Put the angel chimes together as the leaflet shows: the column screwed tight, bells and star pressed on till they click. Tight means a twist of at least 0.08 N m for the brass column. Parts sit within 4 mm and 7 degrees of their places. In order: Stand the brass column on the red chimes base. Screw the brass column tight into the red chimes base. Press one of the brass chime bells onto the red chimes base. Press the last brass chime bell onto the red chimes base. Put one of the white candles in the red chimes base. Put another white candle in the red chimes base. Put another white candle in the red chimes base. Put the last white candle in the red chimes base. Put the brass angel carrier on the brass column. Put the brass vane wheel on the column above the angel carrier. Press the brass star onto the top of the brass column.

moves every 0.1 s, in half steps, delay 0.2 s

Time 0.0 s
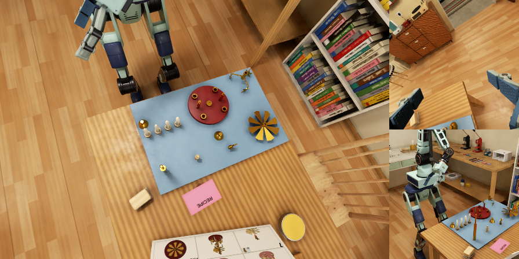C573 R432602335437564457469530590138e447493417

hold
B500498500
B501494500
B503488500
B504483500
B505477500
B506473500
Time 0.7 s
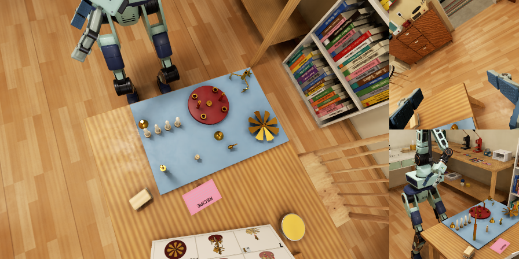C573 R430602334437564456468530590138e445493416

B507470500
B507468500
B507465500
B507465500
B508465500
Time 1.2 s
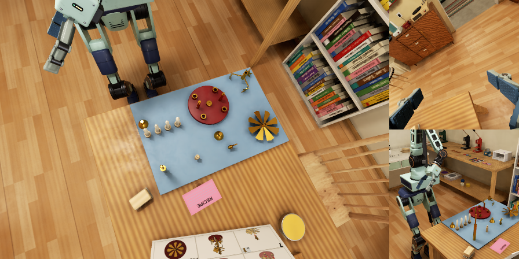C573 R416603324437564457468530590138e432493407

B508467500
B507470500
B506473500
B505476501
B504482500
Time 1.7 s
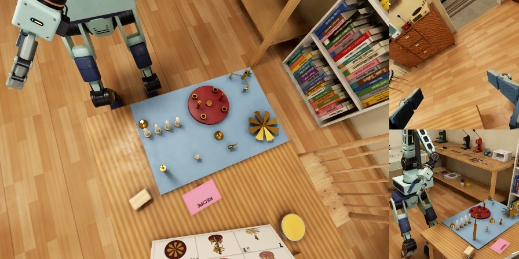C573 R400603314437564457469530590138e416493396

B502488500
B501493500
hold
hold
hold
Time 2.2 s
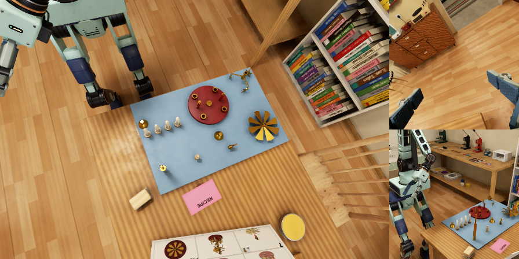C573 R394603310437564457468530590138e408493391

hold
hold
R518504490502500497460
R537508478505500491460
R555514463508502486460
R570516454510502483460
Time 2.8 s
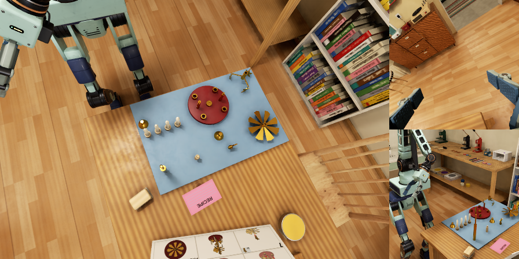C573 R395603309437565457469530590135e409494391

R583520448512502479464
R583520448512502479500
R582520447512502479500
R583520448512500479500
R583520448511500478500
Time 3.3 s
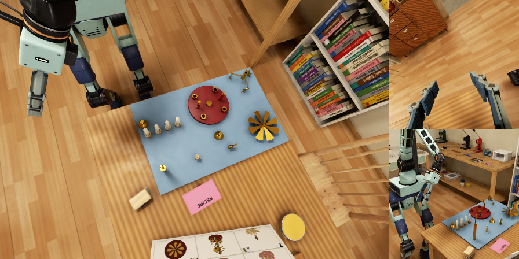C573 R415607296448578466475525594076e414497377

R584518446510502480500
R584520446511502481500
R586520447512502479500
R582520449511502478500
R585520449511500478500
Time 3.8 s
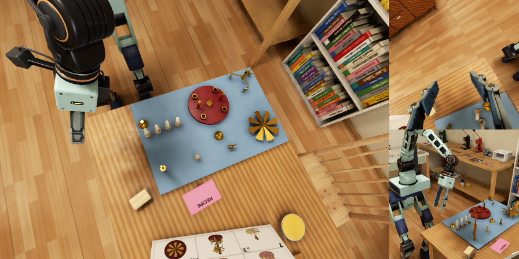C573 R438613282463590477481517597076e420506359

R584522450511500478500
R586524451511502478500
R586528454510502480500
R587530457510502480500
R583534464511502478500
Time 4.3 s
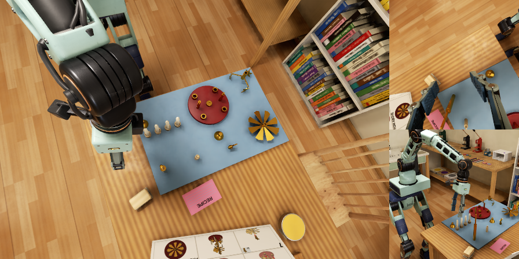C573 R461618268481598489486509599076e426520341

R573534472510502480500
R556528480507500485500
R537522490503500490500
R516512496
hold
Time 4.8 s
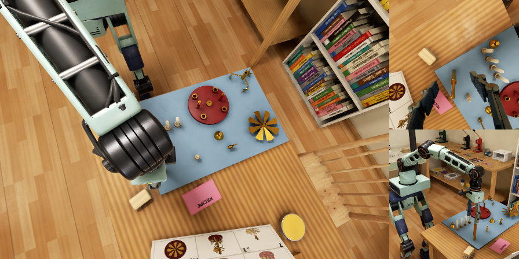C573 R482627258498600499488500599076e433540328

hold
R500500500
R501502498500500500464
R503506499
R507516500
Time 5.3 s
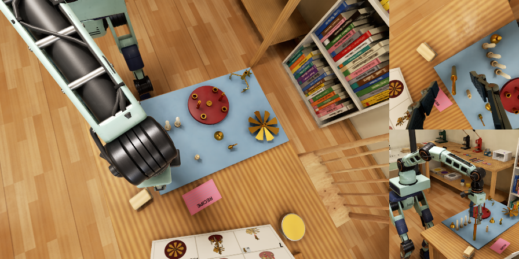C573 R484628258500600500488500599076e434543328

R507534500
R505548499
R503548499
R502538501
R499530502
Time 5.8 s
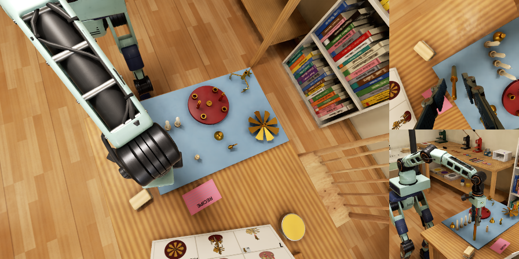C573 R485635257500600500488500599040e436546326

R500522500
R498512499
R500506500
hold
R500502500
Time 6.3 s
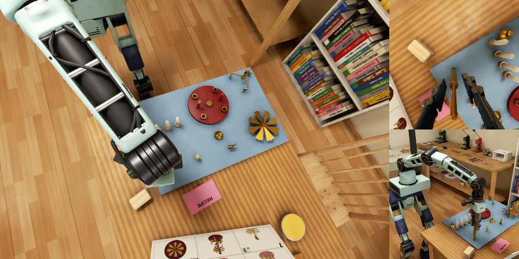C573 R486643257500600500488500599040e436549325

R500500500500500500460
R500500500
hold
hold
hold
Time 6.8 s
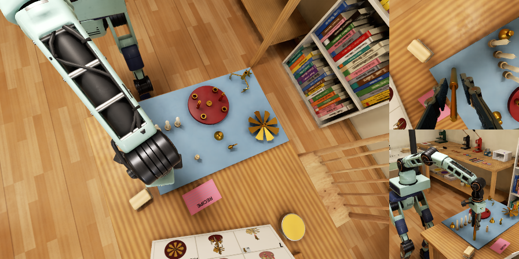C573 R486643257500600500488500599026e436549325

hold
hold
hold
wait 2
R500480500
R502464501
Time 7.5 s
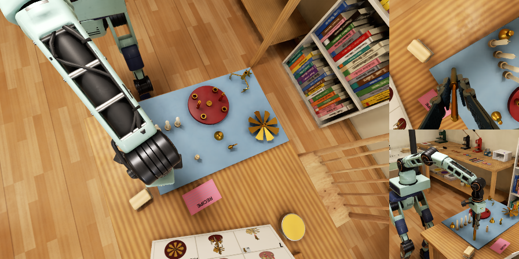C573 R486643257500600500488500599016e436549325

R510466515500492500500
R521480534500482500500
R536486557500474500500
R545486572502470501500
R548486576502470501500
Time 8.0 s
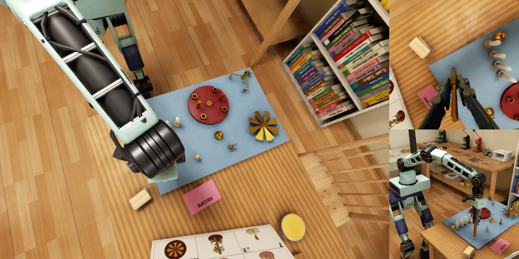C573 R488637261500600500482500598016e436544328

R550486580501470498500
R549484581501470498500
R548484578502470501500
R549486577502472501500e513482522
R550488580502472501500
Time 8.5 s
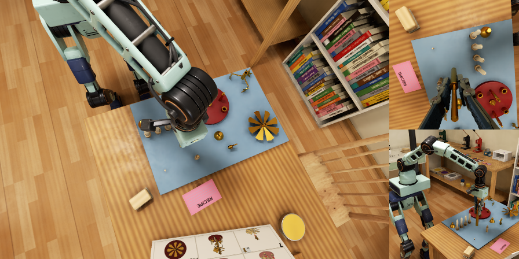C573 R501633282501600499454501589016e439534336

R547488580501470498500
R547490580501470498500
R547492577500472500500
R550494580502470501500
R544502574502470501500
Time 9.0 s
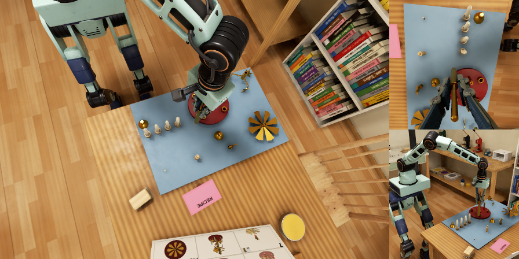C573 R515630303500600500431500573016e443529342

R539508566501472498500
R528510550501480498500
R518508532501488498500
R510506515
R502500504500498500500
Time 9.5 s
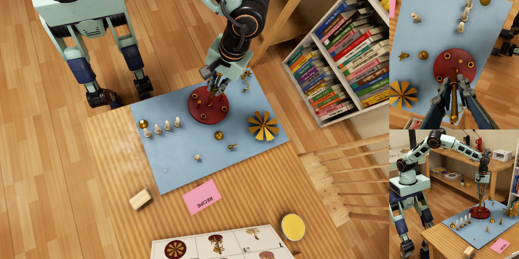C573 R526631322500600500415500553016e450528347

hold
hold
R500500500
R500504500
R500508500
R500512500
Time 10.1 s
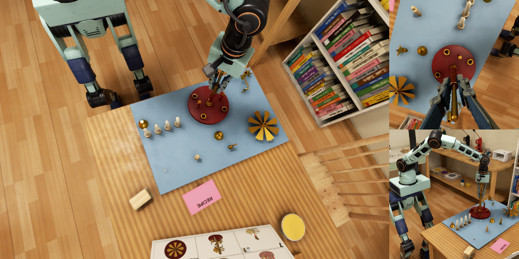C573 R528631324500600500414500551016e450529348

R500512500
R500510500
R500510500
R500512500
R500510500
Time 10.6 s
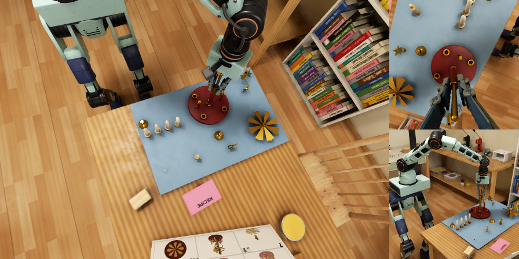C573 R528634324500600500414500551016e451530347

hold
hold
R498500499500544500500
R498500499499588502500
R498500499499602502500
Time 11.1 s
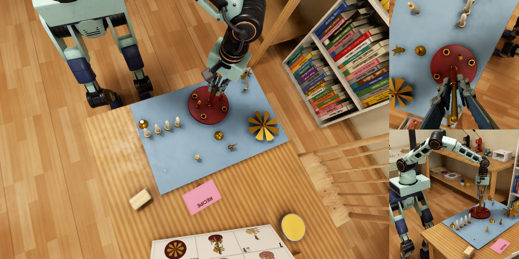C573 R528636324501600500416500554016e452531347

R498500499499604502500
R497500498499606502500
R497500498499604502500
R497500498499604502500
R497500498499602502500
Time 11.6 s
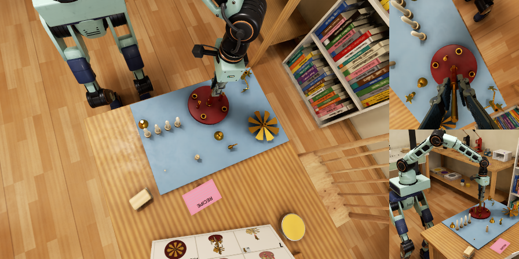C573 R528636324501600500499500600016e455528353

R497500498499604502500
R497500498501606503500
R497500498501604503500
R498500499499602502500
R498500499499606502500
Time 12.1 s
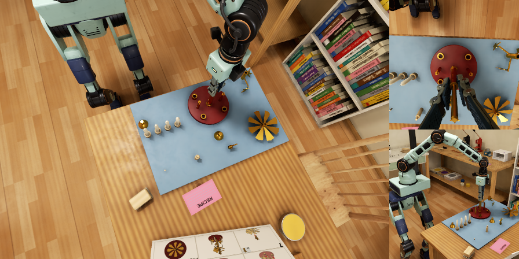C573 R528636324501600501583499556016e459526360

R498500499499604502500
R498500499499604502500e513500522
R498500499499602502500
R498500499499604502500
R498500499499602502500
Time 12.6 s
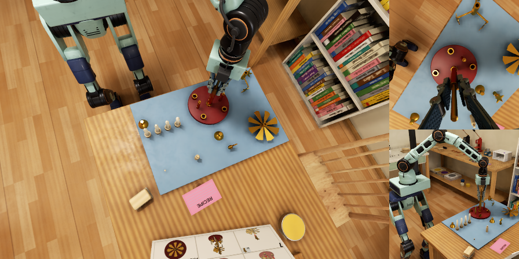C573 R528636324501600500592499460016e463526367

R498500499499606502500
R498498499499604502500
R499498497499604502500
R499498497499606502500
R499498497499604502500
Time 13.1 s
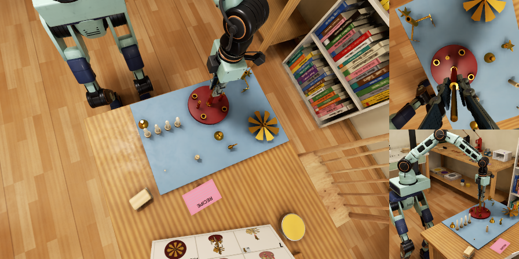C573 R528636324501600500517500401016e467526374

R499498497497598501500
R499498497497560501500
R499498497498520499500
hold
hold
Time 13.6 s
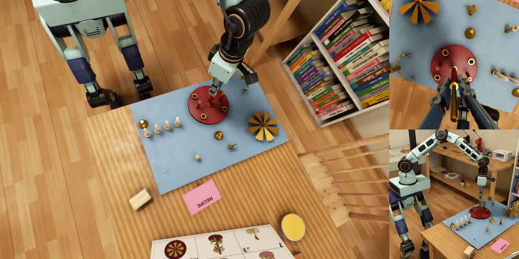C573 R528637324500600500443501418016e471529379

R500500500500500500500
hold
hold
hold
R500500500500498500514
R500500500500500500508
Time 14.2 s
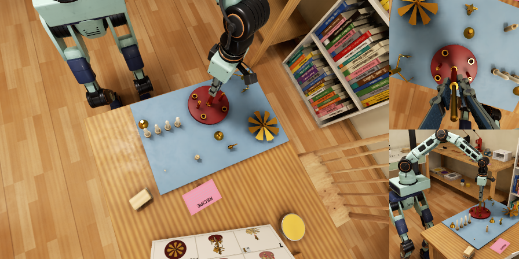C573 R528637324501600500442501418016e471528380

R500500500
hold
R500500500500496500500
R500500500500462500500
R501500498499420502500
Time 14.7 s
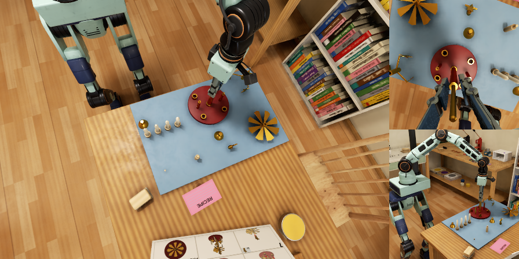C573 R528637324501600500442500418025e471528380

R499500497499400502500
R500500500502396501500
R500498500502396501500
R500498500501394498500
R500500500501396498500
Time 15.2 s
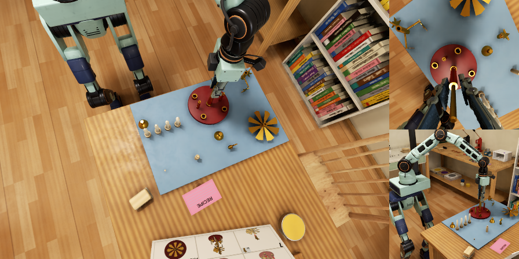C573 R528637324500600500519500402025e469527375

R498502499502396501500
R500502500502396501500
R500500500500398500500
R500500500500396500500
R500500500500396500500
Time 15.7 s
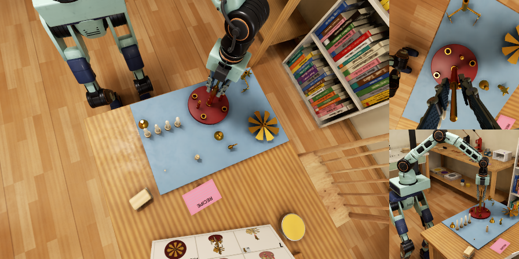C573 R528636324500600500593500464025e464526368

R500500500503396499500
R500500500503396499500
R500502500500394500500
R502500501500396500500
R502500501500396500500
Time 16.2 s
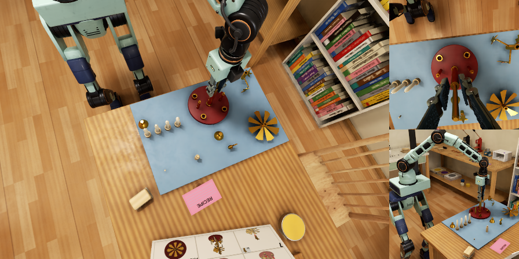C573 R527636324500600500581500559025e460526361

R500500500500396500500
R499502502502394501500
R499500502502396501500
R500500500501394498500
R500500500501396498500
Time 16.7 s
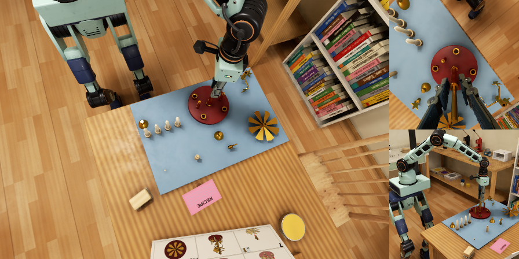C573 R528636324500600500494500600025e456528355

R500502500500394500500
R500500500500396500500
R500500500500394500500
R500500500501398498500
R500500500500428500500
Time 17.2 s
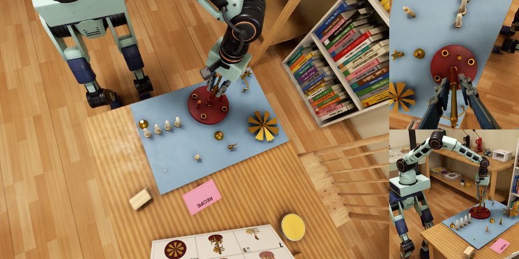C573 R528636324500600500413500549025e452530348

R500500500500474500500
hold
hold
R500500500500500500475
hold
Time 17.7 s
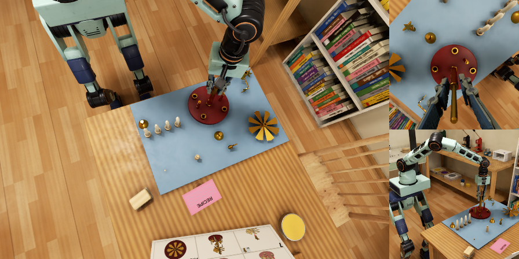C573 R528636324500600500400500509025e450532344

hold
hold
hold
hold
R498500499500504500500
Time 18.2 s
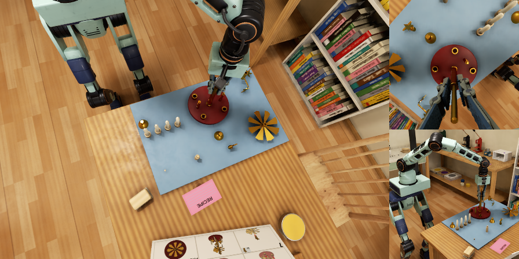C573 R528636324500600500400500509017e450532344

R498500499500536500500
R500500500500578500500
R500500500499600502500
R498500499499604502500
R498500499499604502500
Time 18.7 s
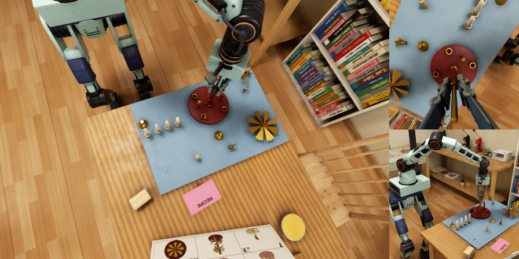C573 R528636324501600500412501547016e451531346

R498500499499606502500
R498500499501604503500
R498500499500606500500
R498500499499606502500
R498500499499604502500
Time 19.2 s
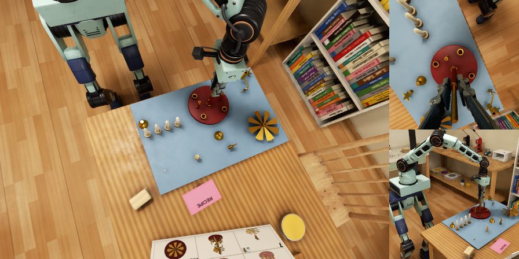C573 R528636324500600500493500600016e455528353

R498500499499604502500e512496519
R498500499499606502500
R499500497499606502500
R499500497499604502500
R499500497497606501500
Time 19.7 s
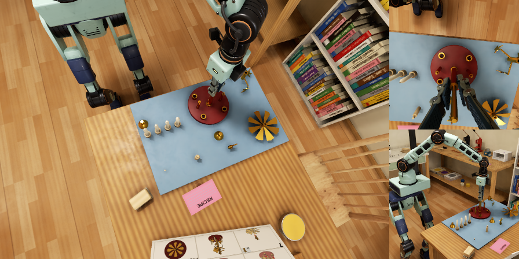C573 R528637324500600501580499560016e459526359

R498500499497606501500
R499500497499606502500
R499500497499604502500
R499500497499606502500
R499498497497604501500
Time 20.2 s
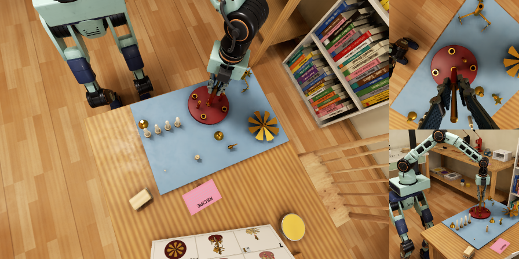C573 R528637324501600501593500465016e463526366

R499498497497604501500
R499498497499606502500
R499498497499606502500
R499498497497604501500
R499498497497604501500
